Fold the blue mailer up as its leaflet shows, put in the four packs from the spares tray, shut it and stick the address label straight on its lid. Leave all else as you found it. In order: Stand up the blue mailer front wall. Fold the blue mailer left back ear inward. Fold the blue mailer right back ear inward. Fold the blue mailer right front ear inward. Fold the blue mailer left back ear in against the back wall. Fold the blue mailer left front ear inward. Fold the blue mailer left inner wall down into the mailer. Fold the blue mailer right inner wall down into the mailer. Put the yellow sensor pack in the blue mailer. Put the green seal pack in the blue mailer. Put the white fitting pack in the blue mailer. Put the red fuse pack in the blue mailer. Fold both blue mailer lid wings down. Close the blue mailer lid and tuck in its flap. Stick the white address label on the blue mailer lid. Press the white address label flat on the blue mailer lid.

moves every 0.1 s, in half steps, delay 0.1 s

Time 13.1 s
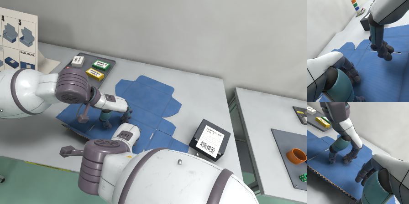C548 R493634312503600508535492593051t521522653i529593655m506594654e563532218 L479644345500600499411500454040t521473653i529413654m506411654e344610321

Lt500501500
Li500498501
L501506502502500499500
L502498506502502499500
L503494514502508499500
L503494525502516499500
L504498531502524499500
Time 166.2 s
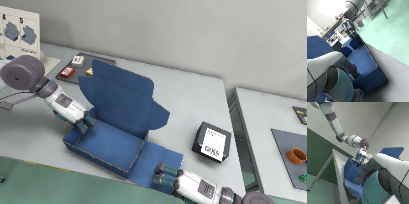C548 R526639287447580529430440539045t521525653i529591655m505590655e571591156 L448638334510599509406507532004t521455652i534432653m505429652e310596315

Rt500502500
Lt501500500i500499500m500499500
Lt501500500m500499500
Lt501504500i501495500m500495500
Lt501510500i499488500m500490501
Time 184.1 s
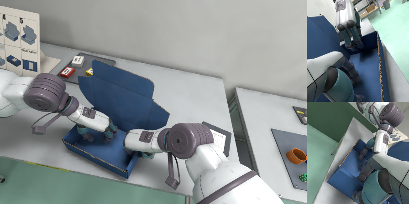C548 R503638311499599514408493538004t522545651i530569653m506570653e571580194 L466644326500600501400500491034t521470653i529416655m506415655e327601320

hold
L498518501i501498500
L499498503t502499500
L499476503
Rt504528488i502480491m500490495 L503450501
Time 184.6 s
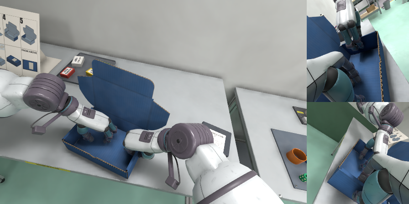C548 R503638311499599514408493538003t522546651i527569653m507570653e572580194 L465644327500600500400500491034t522469653i530415655m506415655e326601320

L500434500500498500500t499500500i500501500
L492426501501494497500
R500506500 L481426506500490496500e479464506
R502504506 L471432509500486496500
R506504515 L459442516500484496500t499501500i499499500m500499500
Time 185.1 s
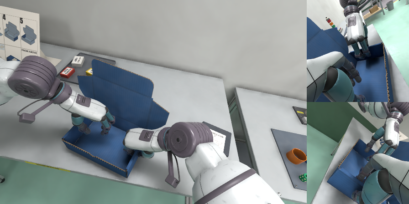C548 R503638312499599514408493538003t523546651i532569654m506570653e571580194 L464628327502600501401502487034t522469653i530415655m506415655e325595322

R510504526 L443466520500480496500
R512504530 L427482527499478498500t500502500i500498500m500498500
R513504532 L411490531499476498500t500501500
R512504530 L404488536501476497500t500502500m500498500
R509504522 L407488543501474497500i500499500e410460456
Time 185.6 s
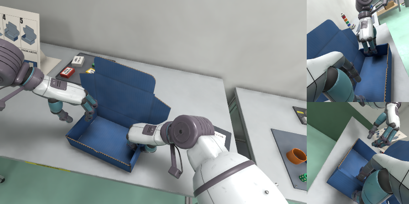C548 R505638318498599514408493538003t523546651i532568654m506570653e570581199 L448619332505600502405505469037t521471653i530413655m506413655e308588317

R505504513t501519493i498487495m500493497 L421492551499474498500t500502500i500498500m500498500
Rt500504499i499497499m500498499 L446496560499474498500
Rt500499500i500501500m500501500 L467502569500474500500t500502500i500498500m500498500
L480504581502474499500t500503500i500498500m500498500
Ri501500500m500501500 L485506592502472499500t500502500
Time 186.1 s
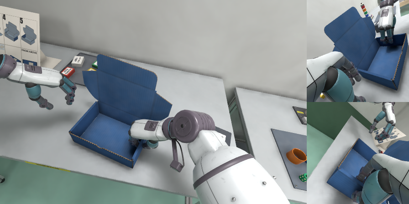C548 R506638321499599514408493538007t523544652i532570654m506571653e569581201 L430617348507600504416508446042t521473653i530411655m506410655e293582309

R501502502t500499500i500501500 L488508599502472499500t500503500i500497500m500497500
Rt500497500i500503500m500503500 L489508603502472499500i500498500m500498500e524504516
Rt499491501i500510500m500509500 L493506602503472501500t500503500i500497500m500497500
Rt499487501i499513500m500512500 L495506597503474501500i500499500m500499500
Rt499492501i498509500m500509501 L504506591503480501500t500503500i500498500m500498500
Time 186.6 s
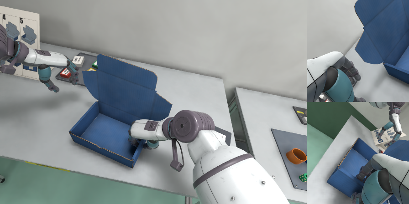C548 R506638321499599514408493538015t522540652i532575654m506575653e569581201 L426618371506600505430508429049t521476653i530407655m506407655e297583312

R500490500m500504501 L511510588501484502500
R500462500e503480501 L523512585501486502500i500498500m500498500
R502436499500498504500t500498500i500503500m500502500 L529514585501486502500
R506426498501496513500 L534514581501488502500t501501500i500498500m500498500
R517434495502492521500m500502500e505494491 L534518575501488502500t501502500
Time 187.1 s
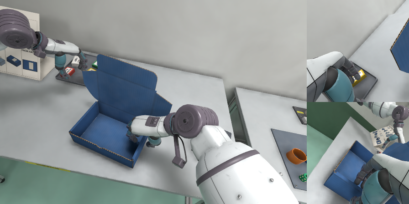C548 R507630321498599514408493538032t522532653i530584654m506585654e570578201 L429621395504600505442507419054t521479653i530405655m506405655e310587318

R540440499503488529500t500496500i500504500m500504500 L535520568503488501500e562508525
R560444500503486535500i500503500m500503500 L533522562501490502500
R570442498501488536500t500494500i500505500m500506500 L528522555501492502500
R575440498501490534500t500497500i500502500m500502500 L524526549500494500500
R577436498501490530500t500495500i500504500m500504500 L521530541500496500500
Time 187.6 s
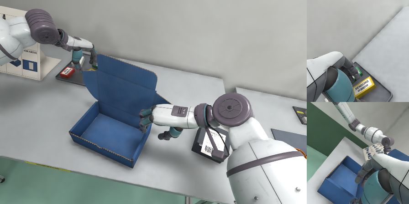C548 R516614320472595515409469529043t521527653i530590654m506590654e570579199 L437626412502600504450504414057t522481653i530404655m506403655e326589325

R577440498502492527500t500498500m500502500e496496517 L517530532
R575444498501492523500t500495500i500505500m500505500 L510520520501498502500
R566454498501494519500t500493500i500507500m500507500
R537476496500496511500t500492500i500507500m500507500
hold
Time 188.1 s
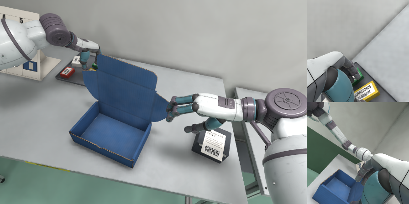C548 R535598320450585514417448522056t521520653i530597654m506597654e569579202 L440631419501600503452503412057t522481653i530404655m506403655e334591326

R498500501
hold
hold
hold
hold
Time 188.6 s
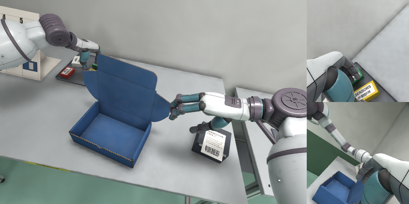C548 R536597320449585513418447521066t521515653i530601654m506601654e569579203 L440631419501600503452504412057t522481653i530404655m506403655e334591326

R499500498
hold
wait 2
L500516504
L500530506
L498542507498500501500
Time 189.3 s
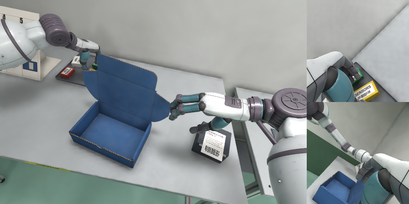C548 R536597319449585513418447521066t521515653i530601654m506601654e569579203 L440632419502600503452504412057t522481653i530404655m506403655e334591326

L499540509
L499538509
L500536506500498500500
L500524504
L501508502500500500500
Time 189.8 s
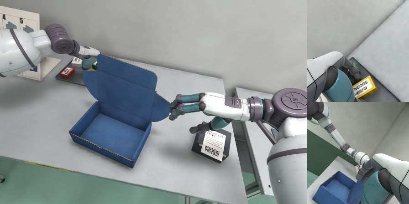C548 R536597319449585513418447521066t521515653i530601654m506601654e569579203 L439642421501600502452503412057t522481653i530404655m506403655e336595325

L500502500
Lt500498500i500502500m500502500
Lt500494500i500506500m500505500
hold
Li500506500m500505500
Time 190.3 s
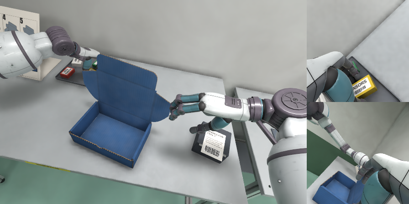C548 R536597319449585513418447521066t521515653i530601654m506601654e569579203 L440643421501600502452503412050t522478653i530407655m506407655e336596325

Lt500496500i500506500m500505500
Li500506500m500505500
Lt500496500i500506500m500505500
Lt500496500i500506500m500505500
Lt500501500i500501500m500505500
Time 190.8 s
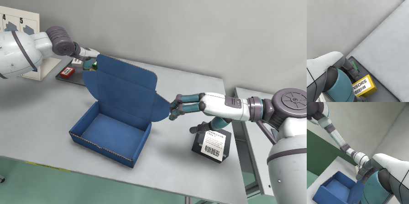C548 R536597319449585513418447521066t521515653i530601654m506601654e569579203 L440644421501600502452503412038t522473653i530415655m506414655e336596325

Lt500499500i500503500m500501500
Lt500492499i500506498m500502499
Lt501483497i499511497m500503498
Lt501479495i499513496m500505498
L500496500m500505498
L500474500t502480495i500514496m500506498e496484506
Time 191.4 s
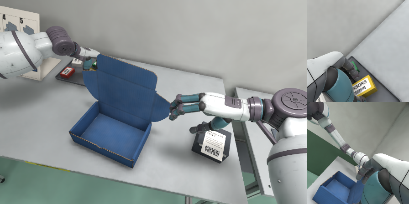C548 R536597319449585513418447521066t521515653i530601654m506601654e569579203 L440644421501600502452502412035t521472653i530417655m506416654e336595325

L499450498
L499440498
L499444496
L494454490
L487462477
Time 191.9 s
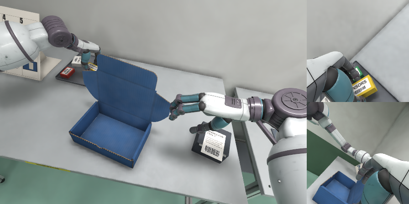C548 R536597319449585513418447521066t521515653i530601654m506601654e569579203 L439633421501600503452503412034t521472653i530417655m506416654e335591327

L476466460502502499500
L465468443e434488485
Re502494499 L459472424
L460476410499500498500
L464478404501502497500
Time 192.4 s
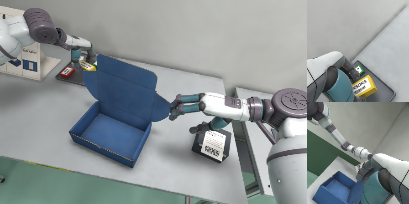C548 R536598319449585513418447521066t521515653i530601654m506601654e569579203 L433624409501600504452504413034t521472653i530417655m506416654e322588324

L470484402
L480486405
L487488406e456488481
L493488402498500501500
L496490396
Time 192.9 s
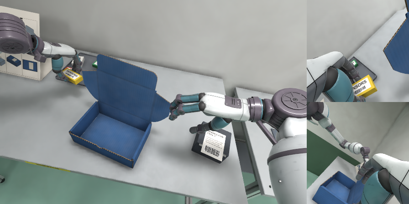C548 R536597319449585514418447521066t521515653i530601654m506601654e569579203 L426620384503600506451507413034t521472653i530417655m506416654e306586316

L498492397
L502496402e483494490
L513496409496498501500
L526494414496496501500
L550498420496494501500
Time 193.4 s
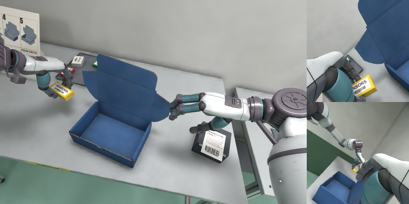C548 R536597319449585514418447521066t521515653i530601654m506601654e569579203 L427617359503600506452506413034t521472653i530417655m506416654e300585313

L572500426496492501500e580530535
L586500436496492501500
L591498447499494503500
L593500452499494503500e616528538
L597500457498496501500
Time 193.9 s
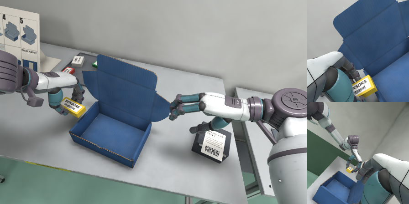C548 R536597319449585513418447521066t521515653i530601654m506601654e569578203 L444617341502600504457504410034t521472653i530417655m506416654e319593320

L601502462498496501500
L600502465498496501500e620518519
L597506468500496500500
L591506470500496500500
L581506476500496500500e591508503
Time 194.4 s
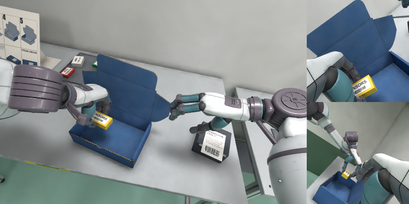C548 R536597319449585513418447521066t521515653i530601654m506601654e569579203 L470618332501600502461503408034t521472653i530417655m506416654e350598327

L568508482500496500500
L553520488
L544538491
L533556498e522522489
L523570499
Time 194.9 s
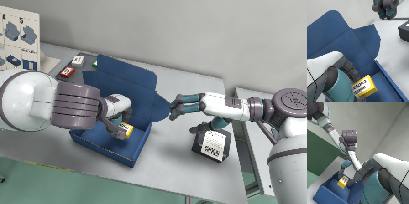C548 R536597319449585513418447521066t521515653i530601654m506601654e569579203 L487622328500600502464502407034t521472653i530417655m506416654e368601326

L513572499
L504566499
L497560499t503480496e487522488
L496552500
L496532501
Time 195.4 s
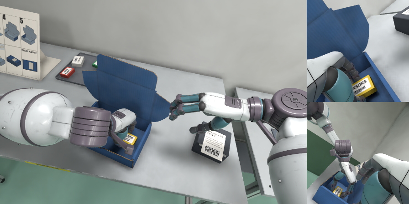C548 R536597319449585513418447521066t521515653i530601654m506601654e569579203 L490641328500600502464502407034t521472653i530417655m506416654e367609322

hold
hold
hold
Lt502485497i499511497m500504499
Lt501495499i500504499m500502499
Lt500501500i500499500m500499500
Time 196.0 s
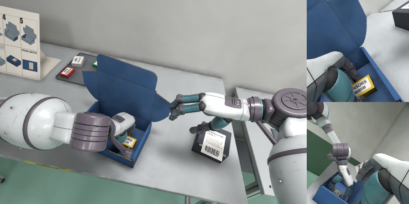C548 R536597319449585513418447521066t521515653i530601654m506601654e569579203 L489644328501600502463502407034t522472653i530417655m506416654e367610322

hold
Li500499500m500499500
Lt500501500i500499500m500499500
Lt500503500i500497500m500497500
Lt500506500i500491500m500493500
Lt500508500i500489500m500490500
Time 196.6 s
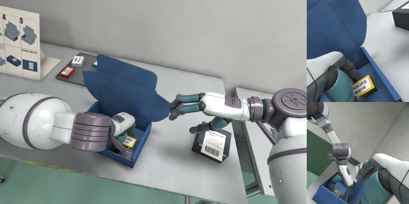C548 R536597319449585513418447521066t521515653i530601654m506601654e569579203 L489644328501600502463502407040t522475653i530414655m506414654e367610322

Lt500505500
Lt500501500
hold
L500498500
L501478497
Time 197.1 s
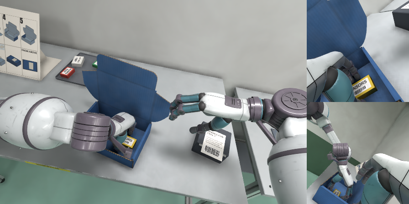C548 R536597319449585513418447521066t521515653i530601654m506601654e569579203 L489644328501600502463502407056t522481653i530403655m505404654e367610322

L500454496
L501436497e512470515
L497432499
L486428501500502500500
L470428501498506501500
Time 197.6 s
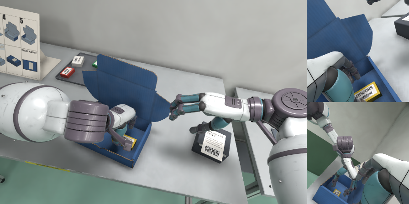C548 R536597319449585513418447521066t521515653i530601654m506601654e569579203 L489630327501600502463503407056t522480653i530403655m505404654e369605324

L457446504e465470514
L448466505500504500500
L435482511501504502500
L425488517501504502500
L412494522500504500500e402486496
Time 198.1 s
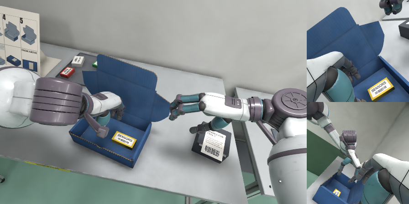C548 R536597319449585514418447521066t521515653i530601654m506601654e569579203 L476620328501600503459503409056t522480653i530403655m506404654e358600327

L403496528
L397494532500502500500
L396494537500504500500t500501500m500499500e377474478
L399496544
L403498549500502500500i500499500
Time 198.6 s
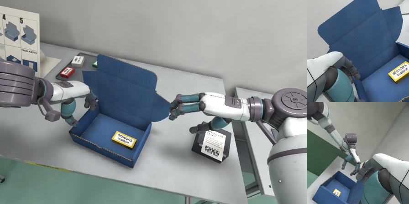C548 R536597319449585514418447521066t521515653i530601654m506601654e569579203 L450618336502600504456504410057t522481653i530403655m505403654e330595323

L406502557500502500500t500504500i500496500m500496500e388466462
L408500567502502499500t500501500i500499500m500499500
L420502575t500504500i500496500m500496500
L438502583501500497500t500501500i500499500m500499500
L465502591502498499500t500505500i500496500m500495500
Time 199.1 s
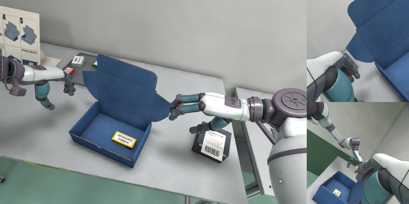C548 R536597319449585514418447521066t521515653i530601654m506601654e569578203 L428618353502600504455505411064t522484653i530400655m505400654e303587314

L484504597502496499500i500496500m500496500e500492504
L497504602502494499500t500504500
L502508607500492500500
L506508607502492499500
L506512607502494499500e540506521
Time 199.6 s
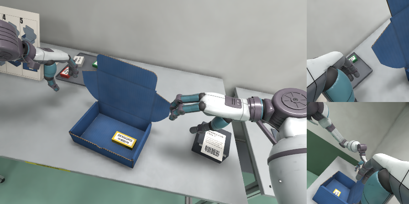C548 R536597319449585513418447521066t521515653i530601654m506601654e569579203 L424619379502600504459505409072t521489653i530396655m505396654e303586315

L508512602502494499500
L511512599502494499500
L517512597
L525510596501496502500e565502528
L533508594
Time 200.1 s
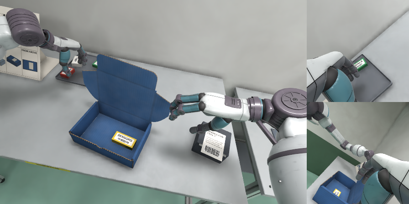C548 R536597319449585513418447521066t521515653i530601654m506601654e569579203 L427623407502600503463504407072t521489653i530396655m505396654e318588322

L539512592
L541514587502498499500
L541514581500496500500
L539514573e579492520
L538516564
